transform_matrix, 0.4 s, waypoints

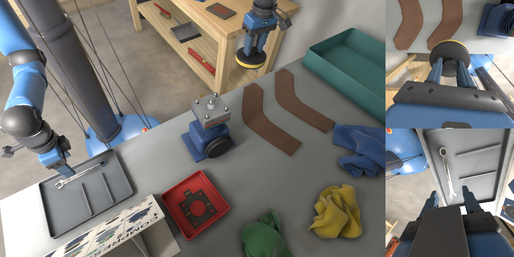R 346 -391 957, 0 0 -100, 87 -49 0, 60. L 681 215 1123, -1 1 -100, -60 -80 0, 36. Base. Camera 839 -449 1589, -29 49 -82, 86 51 0
right matrix: 0.488 0.873 0.002 0.346 0.873 -0.488 -0.002 -0.391 -0.001 0.003 -1.000 0.957; gripper: 0.060
left matrix: 0.797 -0.604 -0.007 0.681 -0.604 -0.797 0.005 0.215 -0.008 0.000 -1.000 1.123; gripper: 0.036
base: 0.000 0.000 0.000

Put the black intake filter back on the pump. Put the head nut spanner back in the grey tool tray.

right matrix: 0.488 0.873 0.010 0.346 0.873 -0.488 -0.011 -0.391 -0.005 0.014 -1.000 1.005
left matrix: 0.801 -0.599 -0.022 0.674 -0.599 -0.801 0.017 0.120 -0.028 -0.001 -1.000 1.141; gripper: 0.000
